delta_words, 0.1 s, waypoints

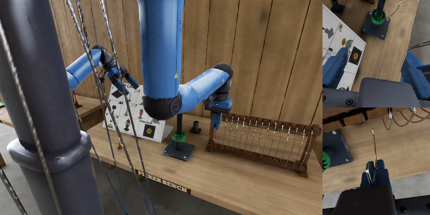R 221 372 655, 0 100 0, 85 0 -52, 5. L -151 252 813, 64 74 -21, -32 0 -95, 94. Base. Camera 1309, -1 40 92, 100 3 0

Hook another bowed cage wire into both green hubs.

R left 42 up 17 near 14 cw 12 close 5 L right 1 tipaway 0 B500500500
